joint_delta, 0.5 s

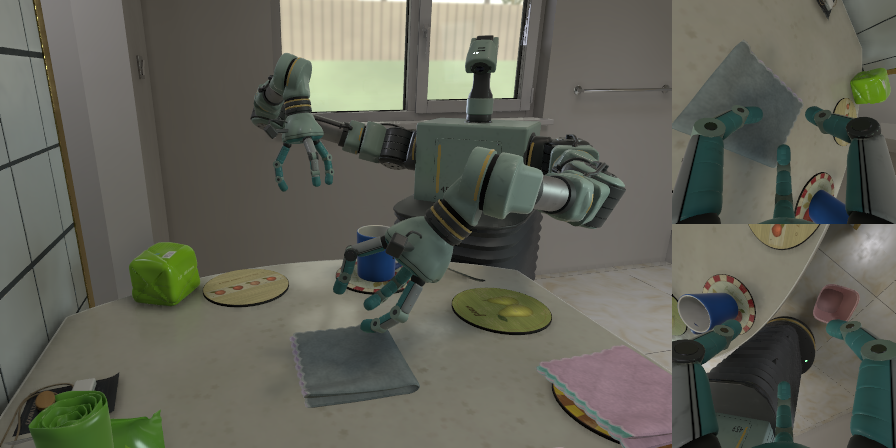R joints 120 60 -89 114 -101 115 -30, 409 -261 169, 10 23 -97, -63 -74 -24, 105, tips 0 -61 147, 53 30 146, -52 30 147. L joints 89 16 -68 43 -105 84 -65, 731 53 91, 29 -61 -74, 31 -67 67, 56, tips 0 36 147, 31 -18 147, -31 -18 147. Torso joints 136. Camera 1248 338 393, -81 -51 -30, -53 85 -1

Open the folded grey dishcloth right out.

R502500498499499503498500t500500500i500500500m499501500 L463477520453514447483500t500499500i500500500m500500500
